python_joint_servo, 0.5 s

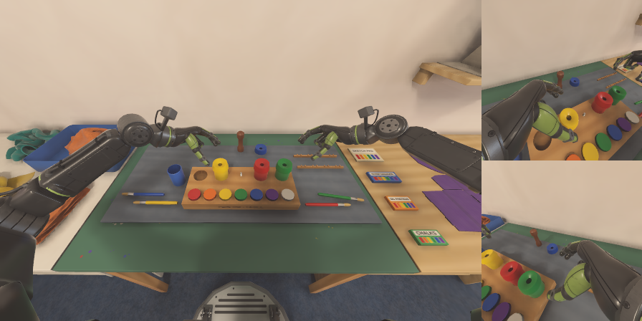R joints 81 66 -84 89 121 -43 13, 544 -244 153, -12 68 -72, 99 16 0, 79, tips 15 0 125, 24 94 125, 6 94 125, -10 40 66, -21 39 60. L joints 61 51 -53 108 79 -55 52, 507 99 169, -13 -64 -76, -98 19 0, 88, tips 15 5 125, 24 -98 126, 6 -98 125, -10 -40 66, -21 -39 59. Torso joints 360. Base. Head 0 45. Camera 103 -1 531, 71 0 -71, 0 -100 0
right.servo_j([1.415, 1.148, -1.461, 1.556, 2.120, -0.747, 0.225])
right.gripper.move(0.079)
right.move_thumb(0.015, 0.000, 0.125)
right.move_index(0.024, 0.094, 0.125)
right.move_middle(0.006, 0.094, 0.125)
right.move_ring(-0.010, 0.040, 0.066)
right.move_little(-0.021, 0.039, 0.060)
left.servo_j([1.058, 0.886, -0.929, 1.885, 1.376, -0.958, 0.902])
left.gripper.move(0.088)
left.move_thumb(0.015, 0.005, 0.125)
left.move_index(0.024, -0.098, 0.126)
left.move_middle(0.006, -0.098, 0.125)
left.move_ring(-0.010, -0.040, 0.066)
left.move_little(-0.021, -0.039, 0.059)
torso.move(0.360)
base.move(0.000, 0.000, 0.000)
head.move(0.000, 0.785)

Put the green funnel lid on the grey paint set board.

right.servo_j([1.078, 1.172, -1.308, 1.509, 2.548, -0.692, -0.146])
right.move_thumb(0.015, -0.001, 0.125)
right.move_middle(0.006, 0.094, 0.126)
left.servo_j([1.267, 0.476, -1.116, 1.824, 1.008, -1.248, 1.157])
left.move_thumb(0.016, 0.006, 0.125)
left.move_ring(-0.010, -0.040, 0.065)
left.move_little(-0.021, -0.039, 0.060)
